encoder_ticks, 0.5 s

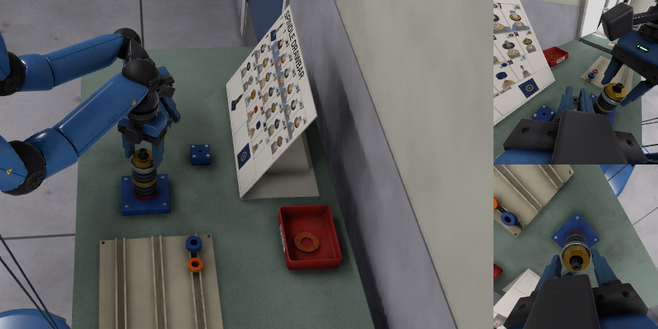R joints -45 29 70 0 -99 166, 451 160 999, 0 0 -100, -86 51 0, 59. L joints 34 10 76 70 -95 -96, 518 259 1019, 43 -83 -34, -89 -46 0, 14. Torso joints 845. Base. Camera 451 -1014 2175, 14 69 -71, 99 -13 6
1532,2381,2840,2049,920,3934,59,2435,2157,2912,2841,972,950,14,845,0,0,2048

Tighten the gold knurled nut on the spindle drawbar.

1531,2380,2840,2046,921,3423,59,2435,2157,2913,2841,972,951,0,845,0,0,2048
